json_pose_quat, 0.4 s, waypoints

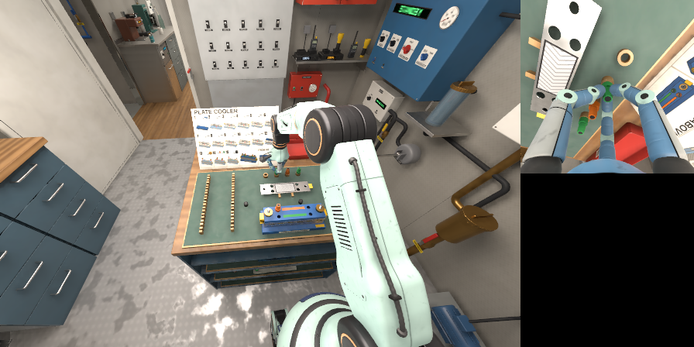R 609 77 61, 0 0 -100, 100 1 0, 9, tips 0 -12 146, 11 6 146, -11 6 146. Base. Head -5 49. Camera 46 204 680, 66 -5 -75, -8 -100 0
{"arm": {"position": [0.609, 0.077, 0.061], "rotation": [0.001, -0.704, -0.710, 0.001], "gripper": 0.009, "thumb": [0.000, -0.012, 0.146], "index": [0.011, 0.006, 0.146], "middle": [-0.011, 0.006, 0.146]}, "base": [0.000, 0.000, 0.000], "head": [-0.080, 0.849]}

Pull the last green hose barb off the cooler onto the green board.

{"arm": {"position": [0.610, 0.077, 0.055], "gripper": 0.000, "thumb": [0.000, 0.002, 0.138], "index": [-0.010, -0.004, 0.132], "middle": [0.010, -0.003, 0.133]}}
